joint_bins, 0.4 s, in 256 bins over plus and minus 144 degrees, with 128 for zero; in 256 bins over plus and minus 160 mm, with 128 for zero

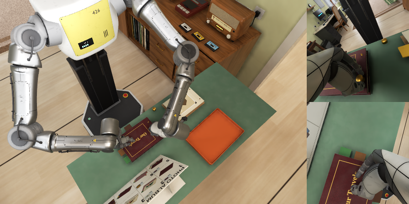R joints 35 43 -53 99 -124 79 -18, 514 -114 55, 24 67 -70, -23 -66 -71, 11, tips 15 31 134, 16 70 135, 7 47 80, -11 44 72. L joints 68 22 -84 67 114 -78 -107, 564 39 47, 0 1 -100, 92 39 1, 13, tips 16 -34 134, 26 -64 135, 6 -63 134, -11 -44 63. Torso joints 847. Base. Camera 851 -246 1108, -38 32 -87, 63 78 1

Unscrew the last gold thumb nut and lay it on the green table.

128 128 128 128 128 128 128 59 128 128 128 128 128 128 128 128 128 128 128 128 126 140 123 146 122 159 169 0 127 129 128 128 128 128 128 128 128 128 127 127 128 128 128 128
